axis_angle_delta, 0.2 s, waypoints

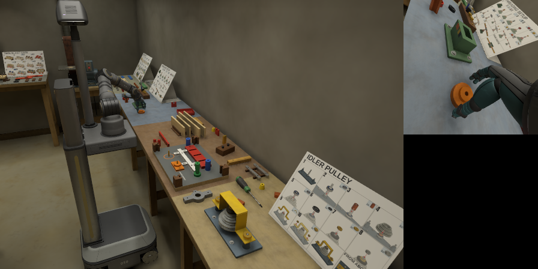R 337 500 27, 0 0 -100, 72 69 0, 74, tips 13 -4 105, 18 83 106, 3 82 105. Base. Camera -92 -1558 765, 39 82 -42, 91 -42 2

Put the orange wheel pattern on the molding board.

position: 0.0 0.0 -1.2; rotation: 0.91 -0.37 -0.18 0.1; gripper: 7.3; thumb: 0.0 0.0 0.0; index: 0.0 -0.1 0.0; middle: 0.0 0.0 0.0
base: 0.0 0.0 0.0
